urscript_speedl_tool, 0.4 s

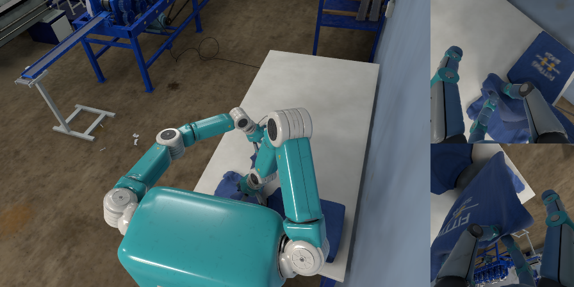R -1 1063 710, -30 90 32, -86 -40 31, 1, tips 0 -9 121, 75 0 122, 0 6 120, -75 0 122. L 109 1061 952, 51 85 11, 77 -40 -49, 2, tips 0 5 121, 76 0 122, 0 -10 120, -85 0 118. Base. Camera 1425, -8 74 67, 99 11 0

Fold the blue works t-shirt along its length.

speedl(in_tool([0.013, -0.106, 0.039, 0.03, -0.01, -0.01]), a=5) # right
rq_move(255) # right
set_thumb([0.000, 0.000, 0.000]) # right
set_index([0.000, 0.000, 0.000]) # right
set_middle([0.000, 0.000, 0.000]) # right
set_ring([0.000, 0.000, 0.000]) # right
speedl(in_tool([-0.026, 0.040, 0.101, -0.07, -0.03, -0.02]), a=5) # left
rq_move(255) # left
set_thumb([0.000, 0.000, 0.000]) # left
set_index([0.000, 0.000, 0.000]) # left
set_middle([0.000, 0.000, 0.000]) # left
set_ring([0.000, 0.000, 0.000]) # left
set_base([0.000, 0.000, 0.000])
